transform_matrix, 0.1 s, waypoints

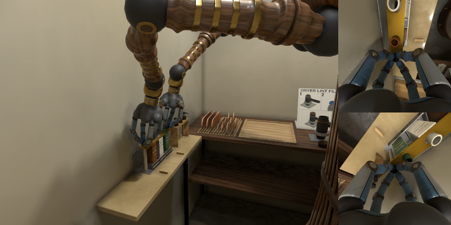R 712 -122 160, 24 0 -97, 97 7 24, 17, tips 0 -21 179, 21 1 178, 0 15 176, -17 1 175. L 710 128 160, 24 0 -97, -70 -69 -17, 17, tips 0 21 178, 16 0 175, 0 -16 176, -21 0 178. Base. Camera 201 961 552, 40 -88 -27, -91 -41 -4
right matrix: -0.069 0.969 0.238 0.712 0.997 0.072 -0.002 -0.122 -0.019 0.237 -0.971 0.160; gripper: 0.017; thumb: 0.000 -0.021 0.179; index: 0.021 0.001 0.178; middle: 0.000 0.015 0.176; ring: -0.017 0.001 0.175
left matrix: 0.674 -0.698 0.242 0.710 -0.719 -0.695 -0.001 0.128 0.169 -0.174 -0.970 0.160; gripper: 0.017; thumb: 0.000 0.021 0.178; index: 0.016 0.000 0.175; middle: 0.000 -0.016 0.176; ring: -0.021 0.000 0.178
base: 0.000 0.000 0.000

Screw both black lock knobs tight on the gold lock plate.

right matrix: 0.334 0.911 0.242 0.713 0.939 -0.344 0.001 -0.121 0.084 0.227 -0.970 0.159; gripper: 0.002; thumb: 0.000 -0.009 0.172; index: 0.002 0.001 0.168; middle: 0.000 0.007 0.171; ring: -0.008 -0.001 0.171
left matrix: 0.328 -0.913 0.242 0.711 -0.941 -0.338 0.001 0.129 0.081 -0.228 -0.970 0.158; gripper: 0.003; thumb: 0.000 0.010 0.172; index: 0.005 0.000 0.169; middle: 0.000 -0.006 0.170; ring: -0.003 0.000 0.168
base: -0.001 0.001 0.001
